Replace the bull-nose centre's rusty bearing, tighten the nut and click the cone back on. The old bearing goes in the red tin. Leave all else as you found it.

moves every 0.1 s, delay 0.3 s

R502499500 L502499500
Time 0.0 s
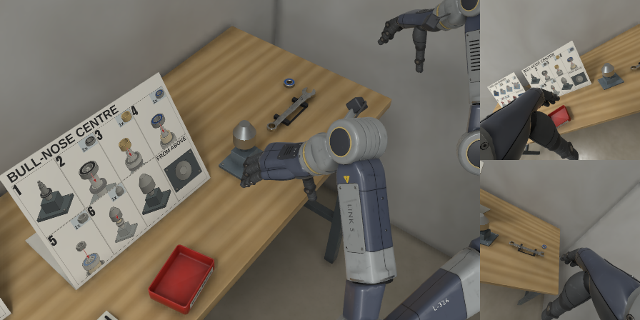C548 R594698513490599501442493581096t515488623i521606624m504606625r487607622l472604602e624705442 L520695412501600509590503456096t515512623i521394624m504394625r487393622l472396602e548694335

hold
R503496502501501501500
R504490506503502503500e501501507
R506484510504503505500e503503514
R509479513506504506500e504502517
R511473515507505507500e504502519
R512468516509506509500e507503526
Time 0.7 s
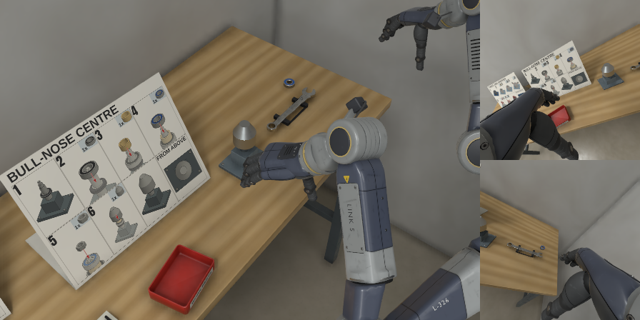C548 R595696515488599504443490582096t515488623i521606624m504606625r487607622l472604602e624705443 L520695412501600509590503456096t515512623i521394624m504394625r487393622l472396602e548694335

R514464516511506510500e509504529
R515461515512506510500e511503530
R516459512513505510500e515503534
R516460508514504509500e519504536
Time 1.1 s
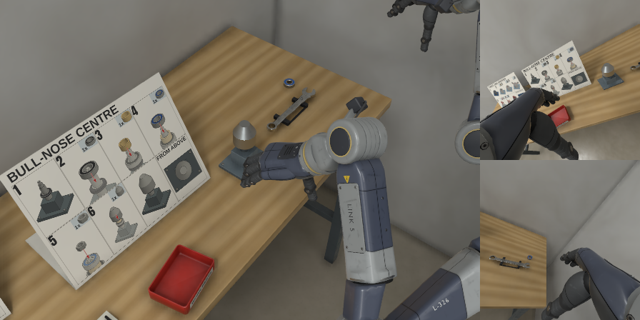C548 R599683523477596518453472584096t515488623i521606624m504606625r487607622l472604602e627707455 L520695412501600509590503456096t515512623i521394624m504394625r487393622l472396602e548694335

R515462504514503509500e522504537
R513465500514501508500e525503537
R510470495514499505500e530503537
R507477491513498503500e534503536
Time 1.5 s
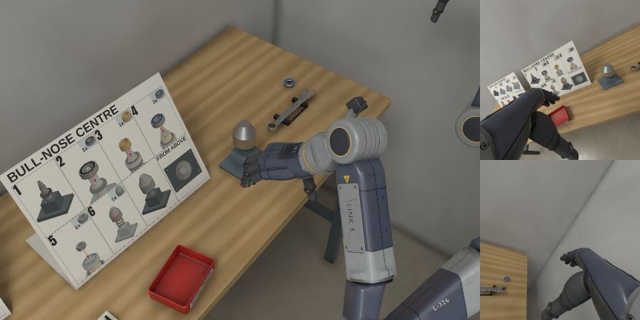C548 R604667528467587537463452580096t515488623i521606624m504606625r487607622l472604602e632708467 L520695412501600509590503456096t515512623i521394624m504394625r487393622l472396602e548694335

R504487488512497502500e537504533
R502496486510495500500e540504531
R501504485507494499500e544501530
R501512484504494498500e547499527
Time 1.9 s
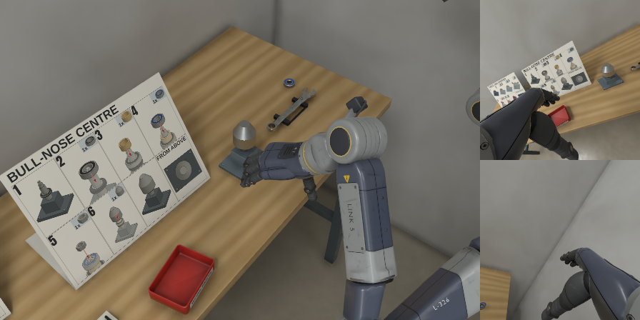C548 R608652526460573555467432566096t515488623i521606624m504606625r487607622l472604602e649709487 L520695412501600509590503456096t515512623i521394624m504394625r487393622l472396602e548694335

R502522484501494497500e549499522
R503531484498493495500e550499518
R505540485495494493500e549499514
R508545486493495492500e547498509
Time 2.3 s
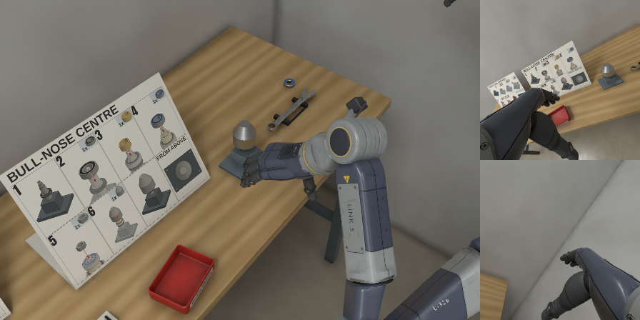C548 R607654520457568560462427556096t515488623i521606624m504606625r487607622l472604602e664709497 L520695412501600509590503456096t515512623i521394624m504394625r487393622l472396602e548694335

R511548487491496491500e546498506
R514550488489497491500e542497502
R517549488487498491500e538497499
R519545487487499492500e535497497
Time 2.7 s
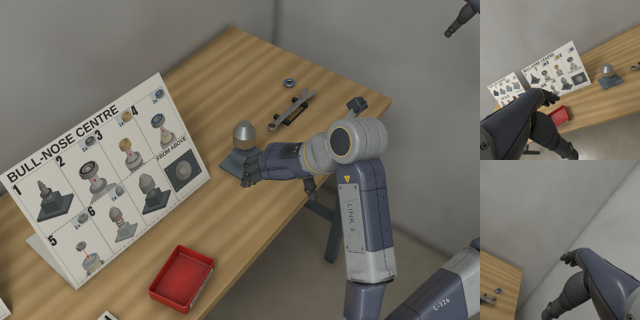C548 R609672514460575552450434556096t515488623i521606624m504606625r487607622l472604602e686708503 L520695412501600509590503456096t515512623i521394624m504394625r487393622l472396602e548694335

R519540487488500493500e530497496
R518536488489501493500e524497496
R516530489490501494500e520497496
R514523491492501496500e517497496
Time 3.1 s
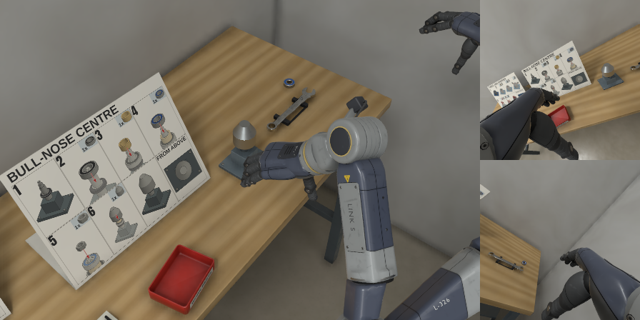C548 R616694508469588536441452565096t515488623i521606624m504606625r487607622l472604602e704708503 L520695412501600509590503456096t515512623i521394624m504394625r487393622l472396602e548694335

R511516493494501497500e512498497
R507509495496501498500e505499499
hold
R501500499
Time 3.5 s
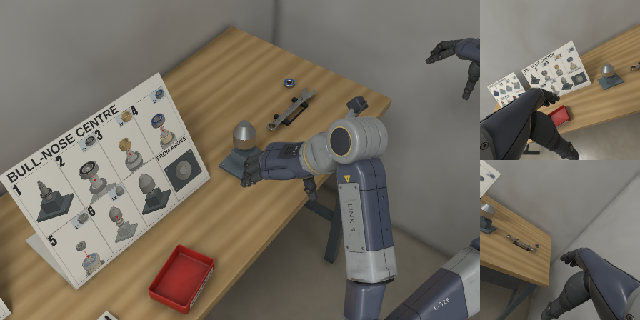C548 R624709502478595522439469572096t515488623i521606624m504606625r487607622l472604602e715707501 L520695412501600509590503456096t515512623i521394624m504394625r487393622l472396602e548694335

hold
hold
hold
hold
R502499499
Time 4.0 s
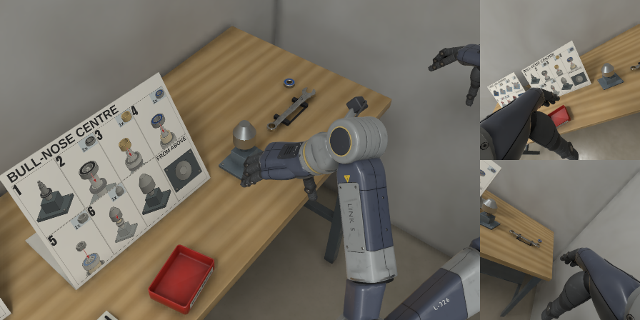C548 R625711501479596520439471574096t515488623i521606624m504606625r487607622l472604602e715707501 L520695412501600509590503456096t515512623i521394624m504394625r487393622l472396602e548694335

hold
R502499499
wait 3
B503500501
B510501504
B519503508
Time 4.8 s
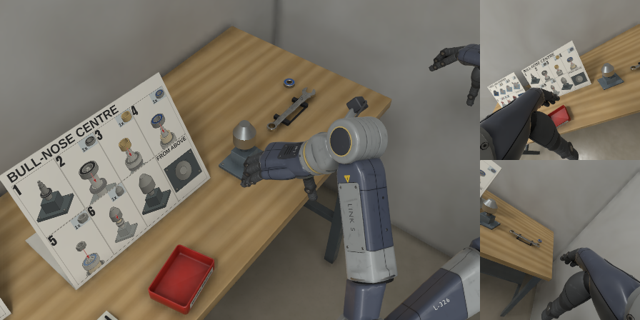C548 R625711501479596520439471574096t515488623i521606624m504606625r487607622l472604602e715707500 L520695412501600509590503456096t515512623i521394624m504394625r487393622l472396602e548694335

B529505512
B537506515
B543507517
B548508519
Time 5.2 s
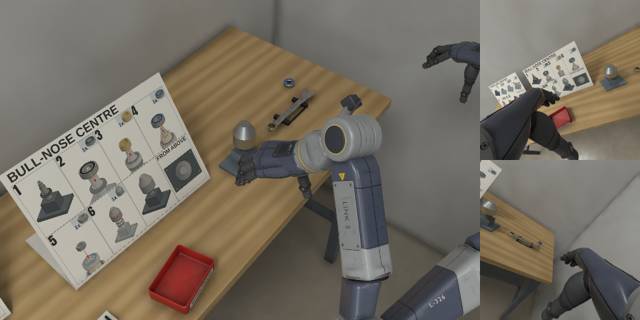C548 R617710505478596520437471572096t515488623i521606624m504606625r487607622l472604602e707707507 L515694413501600509591504458096t515512623i521394624m504394625r487393622l472396602e543694337

B552508521
B555509522
B556509522
B555509522
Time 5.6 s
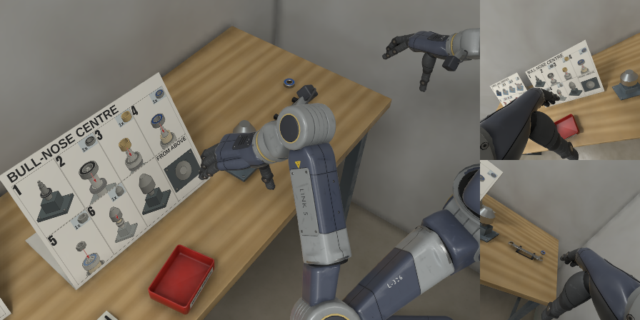C548 R596711514478596518433471569096t515488623i521606624m504606625r487607622l472604602e690707518 L498695418500600509593503462096t515512623i521394624m504394625r487393622l472396602e533694342

B553509522
B549508520
B544507518
B538506515
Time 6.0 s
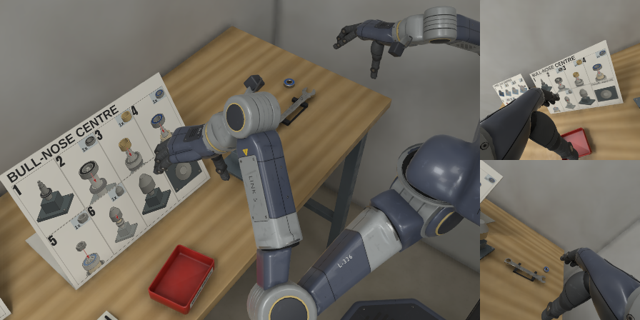C548 R565711526476596517428471564096t515488623i521606624m504606625r487607622l472604602e654707539 L474695422500600509595503470096t515512623i521394624m504394625r487393622l472396602e513694350

B530505512
B522503509
B513502505
hold
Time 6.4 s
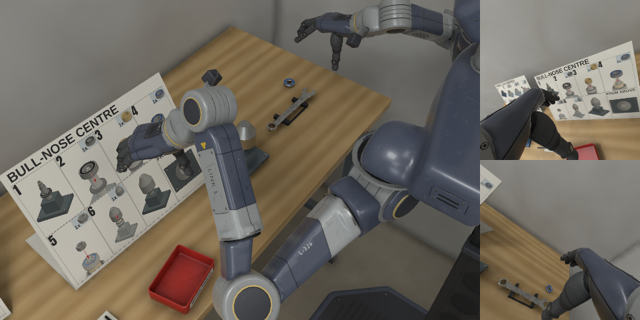C548 R545711532476596515425471560096t515488623i521606624m504606625r487607622l472604602e634707549 L459695424500600509597503474096t515512623i521394624m504394625r487393622l472396602e502694353

hold
hold
hold
hold
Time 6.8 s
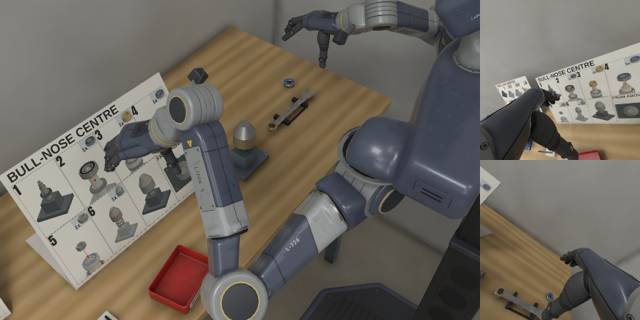C548 R541711533476596515425471559096t515488623i521606624m504606625r487607622l472604602e630707551 L457695424499600509597503475096t515512623i521394624m504394625r487393622l472396602e500694354

hold
hold
hold
R502501499 L508502506500506506500t500499500i500501500m500502500r500502500l500501501
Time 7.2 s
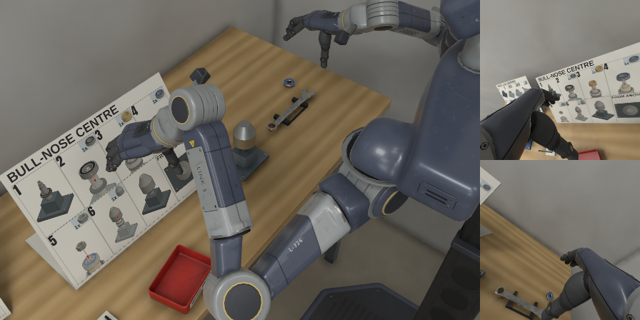C548 R541711533476596515425471559096t515488623i521606624m504606625r487607622l472604602e630707551 L457695424499600509597503475096t515512623i521394624m504394625r487393622l472396602e500694354

R502502500 L514507515499512512500t500496501i500505501m500505500r500505500l500503502
R502503500 L520512523498516517500t500495501i500506501r500505500
R502504500 L525515529498519519500t500496501i500503501m500500501r500505500l500503502e512524498
R502505500 L526516530498523515500t500491502i500504501m500501500e512523499
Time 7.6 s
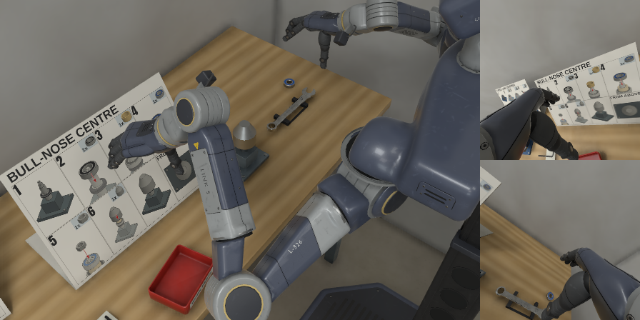C548 R541711533475596515425471559096t515488623i521606624m504606625r487607622l472604602e630707551 L459696427491599509594511466096t515510623i521397625m504396625r487396622l472397603e501698354

R503506500 L525515529497526509500t500498500i500501500m500503500e509520500
R503507500 L523515528497528505500t500493502i500504501m500502500e507516503
R502507500 L523515529497529504500t500486501i500507501m500504500e504512505
R502507499 L524516531496530503500t500503500i500499500m500501500
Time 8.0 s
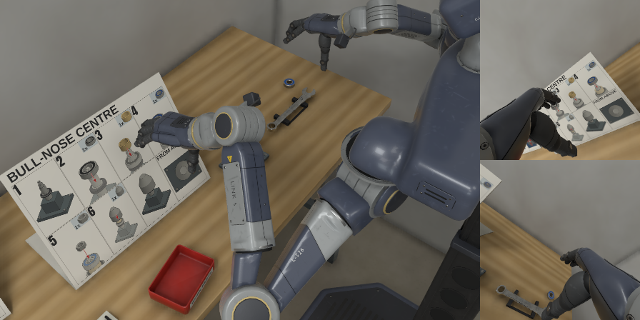C548 R542714533475596515425471559096t515488623i521606624m504606625r487607622l472604602e632709550 L469703441473595512572528437087t515503625i521402626m504399625r488400622l472400605e506707354

R503507499 L525517533496530503500t500507498i500496499
R503507500 L526518534496529503500
R503508500 L526517534496529503500
R503507500 L525517533496529503500e487498518
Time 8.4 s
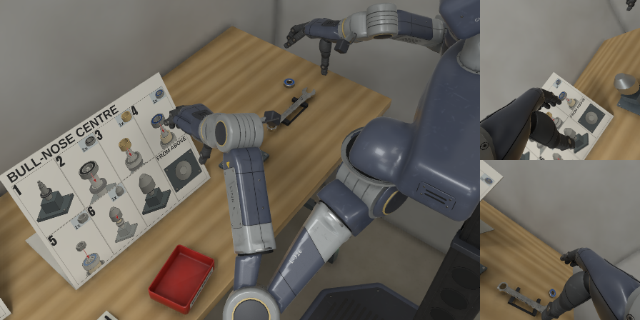C548 R542717533475596515425471559096t515488623i521606624m504606625r487607622l472604602e634711548 L479711455474595518535526410085t515502626i521403626m504401626r488400622l472400605e505711357

R503506499 L524516531496529503500
R502505499 L522514527496529503500
R502505500 L520513526496529503500
R502504500 L523515529495526506500
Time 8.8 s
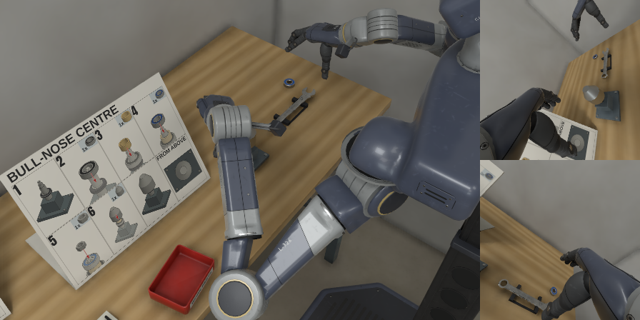C548 R543720533475596515425471559096t515488623i521606624m504606625r487607622l472604602e637714546 L490718470479595522491520402090t515506624i521401626m504401626r488400622l472400605e500711366

R502503499501500499500 L526518533494521509500
R502503499 L523521529494518511500e485490535
R502502500500500500500 L518523522495516510500e490493527
L511526511498510506500e499504514
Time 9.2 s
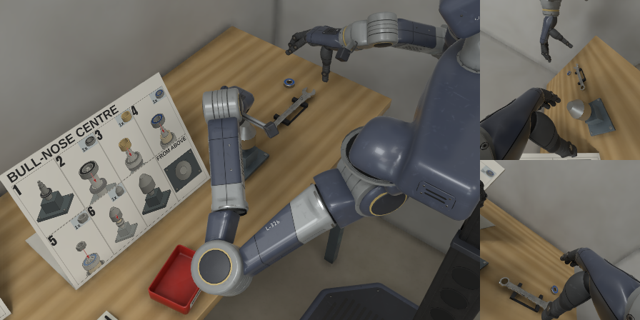C548 R544722533476596516425471559096t515488623i521606624m504606625r487607622l472604602e638715545 L499724481480595522456512411090t515506624i521401626m504401626r488400622l472400605e494709376

L505528503
R500499498 L501527499
L500523498500500500500
L500513499
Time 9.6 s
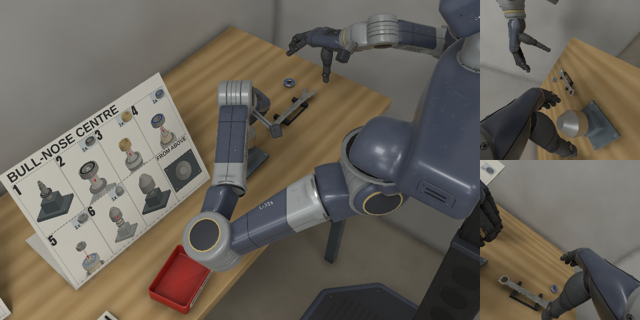C548 R544723534476596516425471559096t515488623i521606624m504606625r487607622l472604602e639715545 L505737490473594521439500421090t515506624i521401626m504401626r488400622l472400605e491709387

L501504500
L501500499
R501500499
Lt500495500i500504500m500504500r500504500l500502501
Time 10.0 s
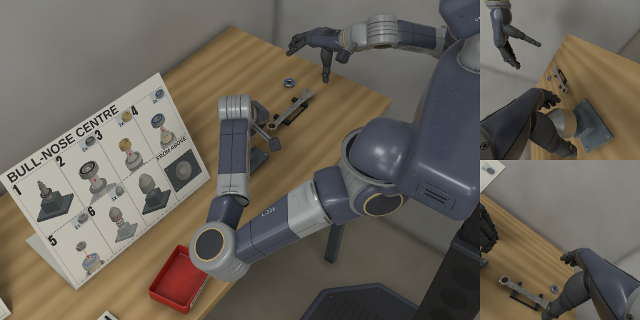C548 R544723533476596516425471559096t515488623i521606624m504606625r487607622l472604602e639715545 L505744490473594521439500421090t515506624i521401626m504401626r488400622l472400605e493713386

Lt500488500i500511500m500511500r500512500l501508504
L500499498t500488500i500511500m500511500r500512500l501508504
Lt500489500i500510500m500512500r500512500l501508503
Lt500488500i500511500m500512500r500512500l500510502
Lt500488500i500511500m500512500r500512500l500512501
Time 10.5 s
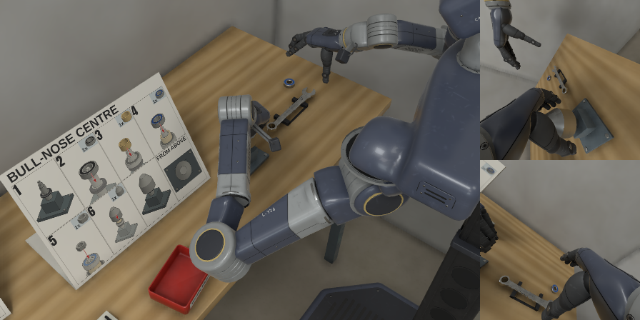C548 R544723533476596516425471559096t515488623i521606624m504606625r487607622l472604602e639715544 L505744490473594521439500421079t515500625i521406626m504405626r488405622l472403606e493713386

Lt500490500i500511500m500512500r500512500l499508499
Lt500495499i500502499m500502499r500503500l499505498
Lt501477496i500510498m500506498
Lt503460489i499518496m500510496r500499500
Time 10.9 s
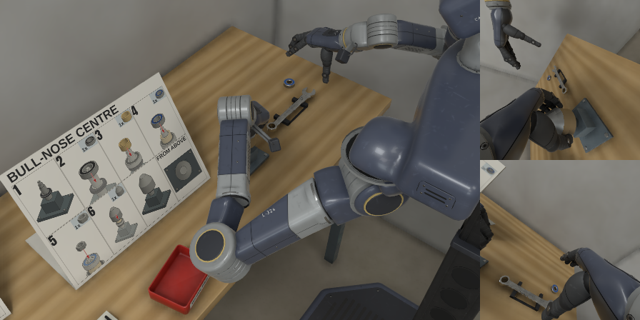C548 R544723533476596516425471559096t515488623i521606624m504606625r487607622l472604602e639715544 L505744489473594521439500421053t515488625i521420626m504420626r488422622l473418611e493713386

L501498499t504456486i499521496m500513497r500504499
L501493500t504455485i499525495m501517496r500506499l500501500
L501487500i499526494m501518496r501507499l500504500
L502477500t503456484
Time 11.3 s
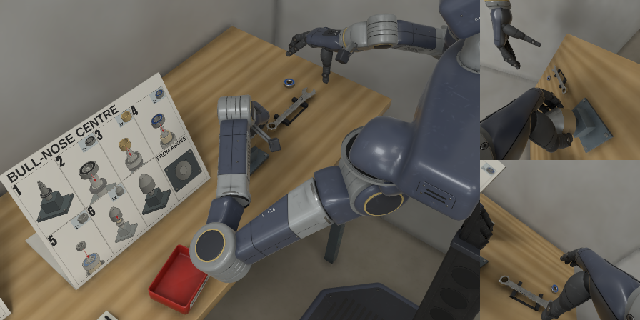C548 R544723533476596516425471559096t515488623i521606624m504606625r487607622l472604602e639715544 L505744489473594521439500421050t516486624i521422625m504420625r487425622l472423609e493713386

L502470499t502455484m500516496
L501469498e491482504
L499468495r500506499e491481501
L492478483e498491487
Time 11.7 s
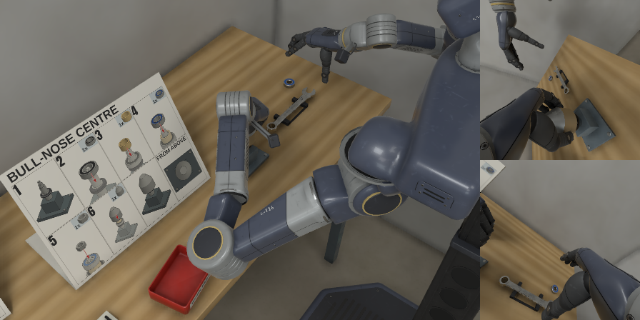C548 R544723533476596516425471559096t515488623i521606624m504606625r487607622l472604602e639715545 L504739490473594521439500421048t519485625i521422626m504421626r488427622l472426609e492711386

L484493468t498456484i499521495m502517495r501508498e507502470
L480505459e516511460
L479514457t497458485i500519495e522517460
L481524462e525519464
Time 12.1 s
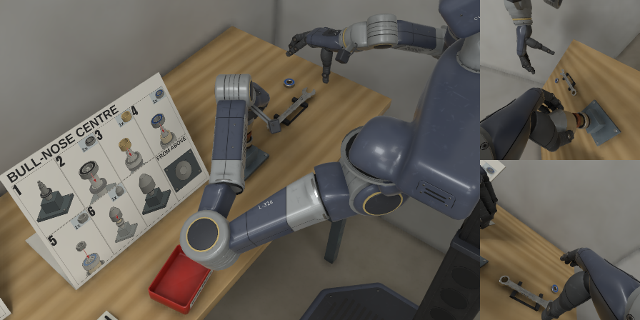C548 R544723534476596516425471559096t515488623i521606624m504606625r487607622l472604602e639715544 L502728485473594521439500421045t520483624i521426625m503421626r486425622l472427609e490706381

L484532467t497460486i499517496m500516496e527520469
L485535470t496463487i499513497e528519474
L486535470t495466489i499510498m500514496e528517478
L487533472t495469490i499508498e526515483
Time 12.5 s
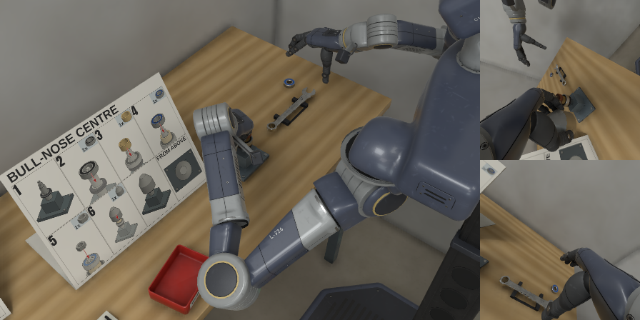C548 R544723533476596516425471559096t515488623i521606624m504606625r487607622l472604602e639715544 L494735469473594521439501421041t520481624i522429625m504421626r486425622l472427609e499712368

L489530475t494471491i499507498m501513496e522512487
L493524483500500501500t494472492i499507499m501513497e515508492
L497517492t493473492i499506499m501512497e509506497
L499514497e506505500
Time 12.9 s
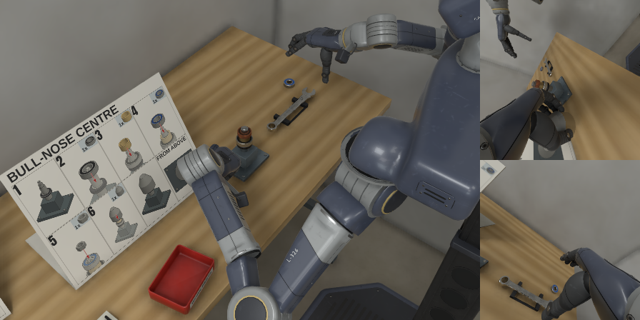C548 R544723533476596516425471559096t515488623i521606624m504606625r487607622l472604602e639715544 L487751456473594521439501421040t519481624i522430625m504422626r486424622l472427609e512720358

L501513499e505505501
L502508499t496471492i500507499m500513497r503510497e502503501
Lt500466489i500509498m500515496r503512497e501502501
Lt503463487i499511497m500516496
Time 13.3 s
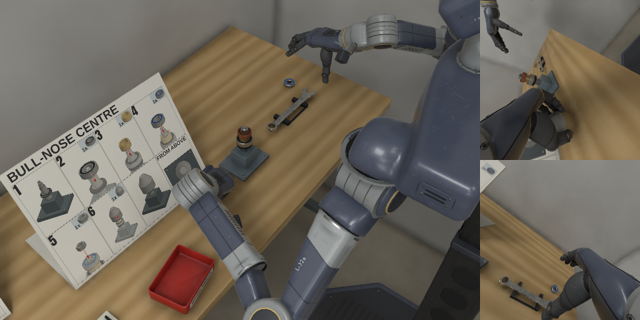C548 R544723533476596516425471559096t515488623i521606624m504606625r487607622l472604602e639715544 L484761451473594522439501421040t515481624i521430625m505421626r486422623l472427609e518724356

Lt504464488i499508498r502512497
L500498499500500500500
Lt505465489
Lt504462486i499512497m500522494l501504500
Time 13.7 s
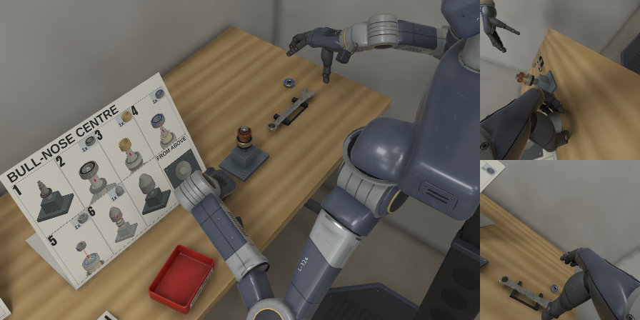C548 R544723533476596516425471559096t515488623i521606624m504606625r487607622l472604602e639715544 L485762451472594521439500421038t512480623i521432624m504421626r487420622l472427609e518724356

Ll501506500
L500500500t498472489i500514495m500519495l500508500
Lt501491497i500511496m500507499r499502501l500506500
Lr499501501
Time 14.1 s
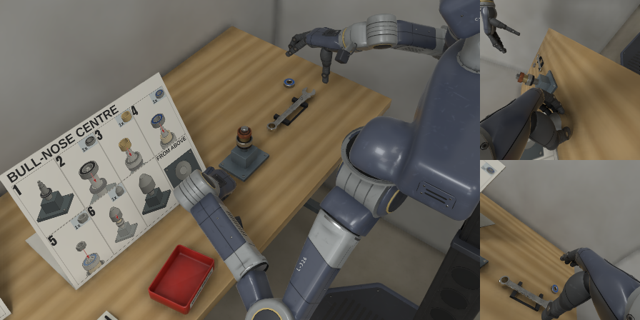C548 R544723533476596516425471559096t515488623i521606624m504606625r487607622l472604602e639715544 L485762451472594521439500421022t519469622i521438623m504425625r487422621l472427609e518724356

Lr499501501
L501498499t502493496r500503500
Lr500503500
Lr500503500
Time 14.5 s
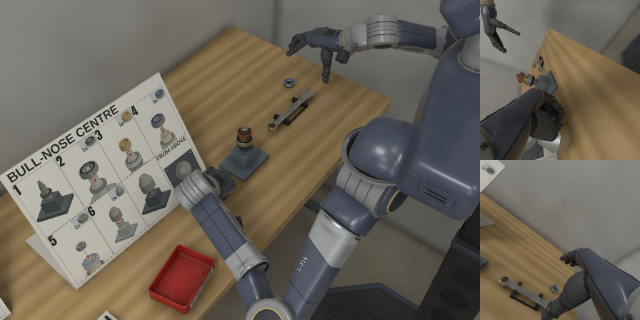C548 R544723533476596516425471559096t515488623i521606624m504606625r487607622l472604602e639715544 L485762452472594521439500421000t517448615i521442623m504441622r488432620l473436609e518724356

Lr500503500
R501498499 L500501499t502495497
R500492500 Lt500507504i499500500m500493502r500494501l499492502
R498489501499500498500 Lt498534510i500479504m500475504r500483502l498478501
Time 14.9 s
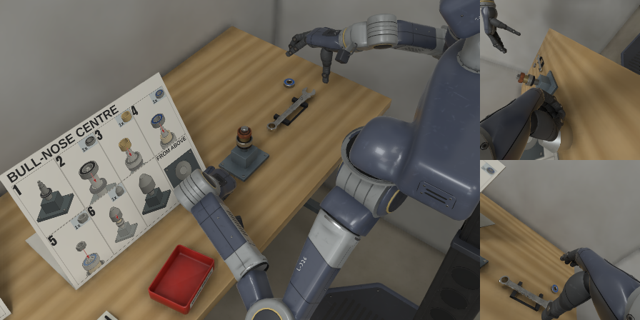C548 R544723533476596516425471559096t515488623i521606624m504606625r487607622l472604602e639715544 L485761452472594521439500421000t517447615i521442623m504442622r488435621l473436609e518724356

R495507503497500495500 Lt499549510i500472504m500468504r500476501l497473498
R492530506495500493500 L501498500t499543505i501467501r500479501l499478496
R491541507494500492500e500510494 L501490500500500499500t499528499m500484499r500484499l502488496
R492543507495500492500e498507496 L500481499r500491499
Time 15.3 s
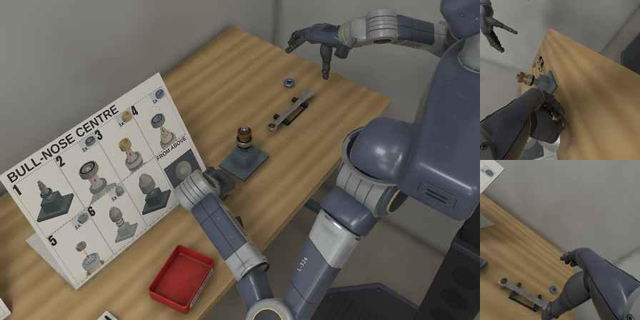C548 R543721534478596515424474559096t515488623i521606624m504606625r487607622l472604602e636713546 L485762451472594521439500421021t516465623i520430626m504426626r488424623l471420611e518724356

R492542506495500492500e495507497 L500474499m500495499l502497499
R492538506494500492500e492506498 L500469500500498500500t500502500
R494531504496500494500 L500464500501493498500
R497525503498500497500 L500460501502487496500
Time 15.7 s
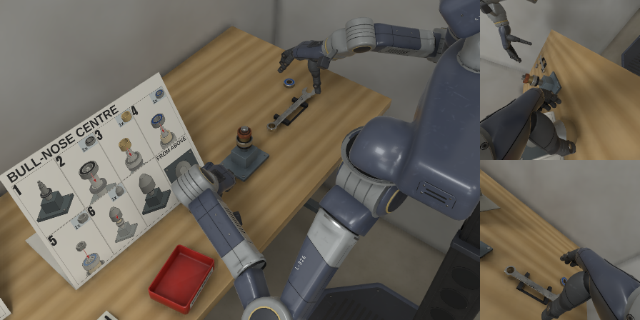C548 R539739537491599506422489561096t515488623i521606624m504606625r487607622l472604602e635717544 L484756451473594521439500421082t515502624i521405625m504405625r488404622l472404606e516722356

R499521501 L500455501503481494500e492486496
R500518501 L500452501504478493500e491483495
R500510500 L500458501503480494500
L500469501502485496500
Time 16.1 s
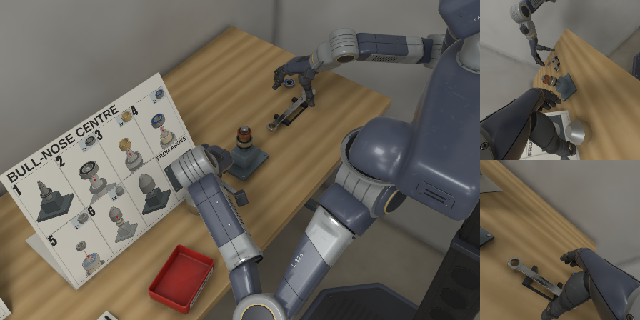C548 R537753538499600501421499561096t515488623i521606624m504606625r487607622l472604602e633720543 L484740452474595519451504413084t515503624i521404625m504404625r488403622l473404606e512717355

R501500500 L500484501502492498500
hold
L501499500
hold
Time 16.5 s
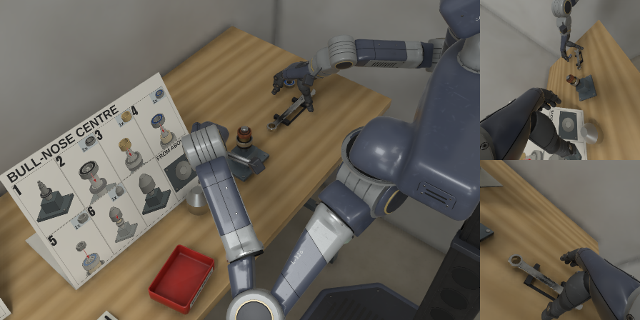C548 R537757539498600501421498561096t515488623i521606624m504606625r487607622l472604602e634722541 L484723452477596517477511403084t515503624i521404625m504404625r488403622l473404606e508710353

hold
hold
hold
L502499499
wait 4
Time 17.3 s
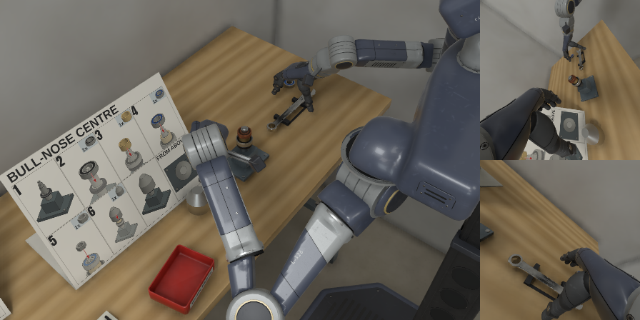C548 R537757539498600501421498561096t515488623i521606624m504606625r487607622l472604602e634722541 L484723452477596517477512403084t515503624i521404625m504404625r488403622l473404606e508710353

Ri501500500r500492501l500499501
Ri502500500m501500500r500462496l502480507
Ri502500500m502500500r502437471l505448498
Rm502500500r502447450l507438471
Rr502474452l505459452
Rr501496473l502486462
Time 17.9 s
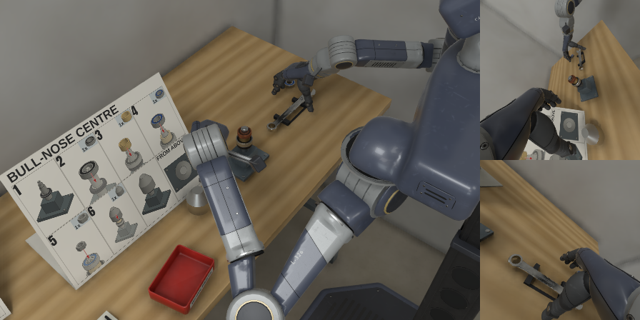C548 R537757539498600501421498562096t515488623i522605624m505606625r487580621l473592608e634722541 L484723452477596517477512403084t515503624i521404625m504404625r488403622l473404606e508710353

Rl500500483
hold
R501503500t500508501i501489501m500492500r500500499l501501498
R501511500t500512501i501485501m500488500r500500499
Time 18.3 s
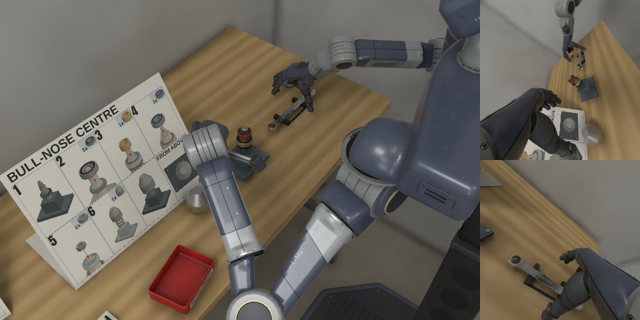C548 R537757539498600501421498562096t515488623i523606624m506606625r490540569l478538565e634722541 L484723452477596517477512403084t515503624i521404625m504404625r488403622l473404606e508710353

R501514499t500512501i500487500m500488500
R501513499t500512500i500490500m500488500l500500499
R501511500t500506500i500495500m500494500
R501510499t500506500i500496500m500495500
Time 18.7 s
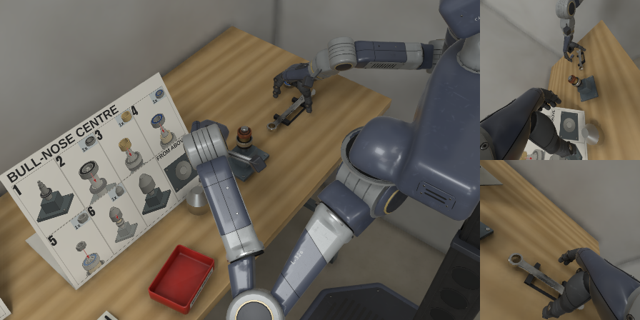C548 R537760539499600501421498562083t515497624i524593625m506597625r490540566l479539560e635723540 L484723452477596517477512403084t515503624i521404625m504404625r488403622l473404606e508710353

R501507499t500504500
Rt501516499i499493500m500493499r500500498l500501498
Rt500504500i500498500m500498500r500500499l500501500
Rt500499500i500501500r500500501l500500501
